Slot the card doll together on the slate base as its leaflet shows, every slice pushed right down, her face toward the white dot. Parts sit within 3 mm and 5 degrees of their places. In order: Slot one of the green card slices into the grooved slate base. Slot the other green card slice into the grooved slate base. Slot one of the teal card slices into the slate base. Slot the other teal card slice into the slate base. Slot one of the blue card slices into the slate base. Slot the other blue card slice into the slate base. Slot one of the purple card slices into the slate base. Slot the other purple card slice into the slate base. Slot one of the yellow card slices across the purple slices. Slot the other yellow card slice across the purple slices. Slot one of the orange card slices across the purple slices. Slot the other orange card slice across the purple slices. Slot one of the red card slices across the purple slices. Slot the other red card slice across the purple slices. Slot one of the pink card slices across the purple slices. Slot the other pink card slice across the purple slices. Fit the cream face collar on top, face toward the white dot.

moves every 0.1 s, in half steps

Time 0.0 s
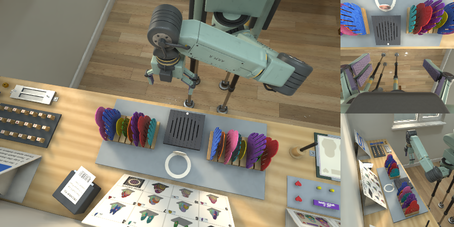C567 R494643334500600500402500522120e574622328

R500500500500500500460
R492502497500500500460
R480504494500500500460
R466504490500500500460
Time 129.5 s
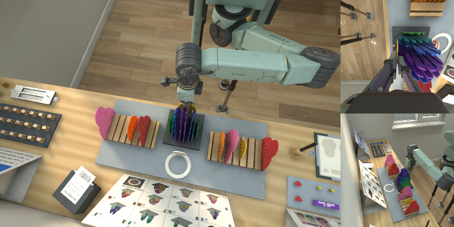C567 R507668331500600500480500402002e596623334

R500506500
R500504500
hold
R500502500
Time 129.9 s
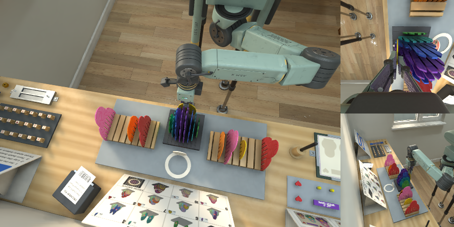C567 R507669331500600500480500402002e596623334

hold
hold
hold
hold
hold
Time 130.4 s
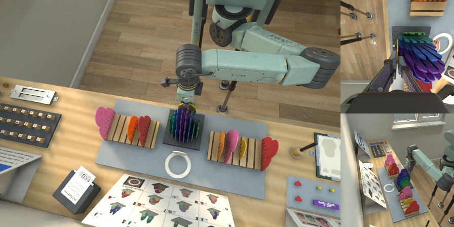C567 R507669331500600500480500402002e596624334

R500500500500500500514
hold
R500500500500500500504
hold
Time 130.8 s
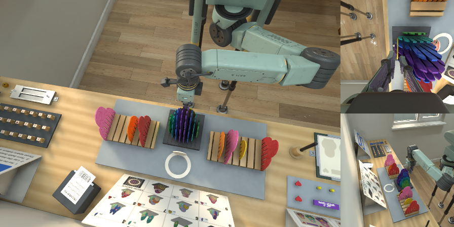C567 R507669331500600500480500402009e596624334

hold
hold
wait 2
R501484506
R502468511
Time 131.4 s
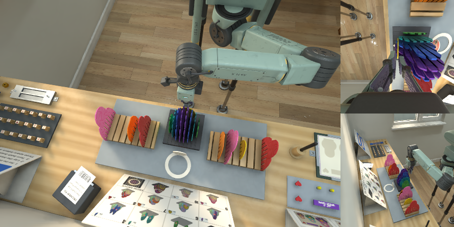C567 R507667332500600500480500402006e596623334

R511456512500506500500
R519454507500514500500
R529456499500524500500
R536462492501532498500
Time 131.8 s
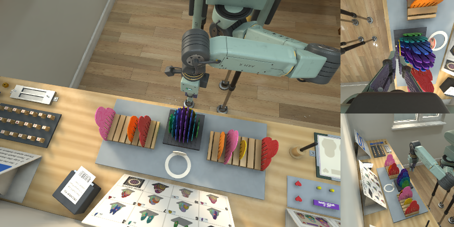C567 R510659333499600499471499404006e598622336

R539464487501536498500e524504515
R541464484500538500500e529492525
R545466481500538500500e531490529
R549472479500538500500e532486535
